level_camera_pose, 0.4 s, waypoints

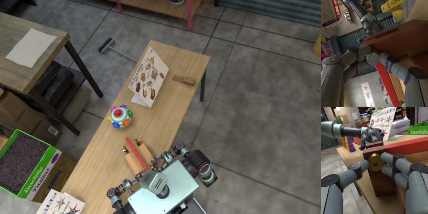R -238 1741 424, -83 0 -55, -55 16 82, 19, tips 0 -18 145, 12 18 146, -12 19 146. L -326 1743 369, 83 0 55, -22 92 33, 14, tips 0 16 145, 12 -14 146, -12 -16 145. Base. Camera 1845, -10 88 46, 99 11 0
R440935356417500445445516582019t500500500i500500500m500500500 L419936342583500555478592533014t500500500i500500500m500500500 B500500500

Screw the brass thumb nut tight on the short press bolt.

R440935355417500445446474580023t500498500i500502500m500502500 L418936342583500556478591534000t500476488i500517493m500521490
